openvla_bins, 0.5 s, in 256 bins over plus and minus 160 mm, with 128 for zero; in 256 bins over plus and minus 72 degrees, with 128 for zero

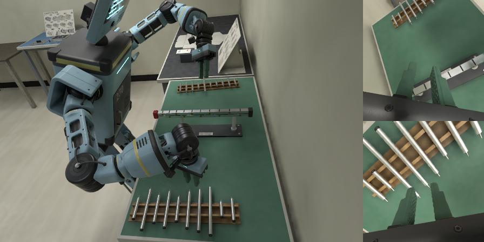R 39 210 827, 14 76 64, -85 -24 47, 24. L 96 -199 1025, -1 100 -5, -58 3 81, 24. Base. Camera 808, -12 -78 -61

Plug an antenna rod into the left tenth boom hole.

138 132 134 126 121 123 56 170 121 197 68 82 106 55 128 128 128
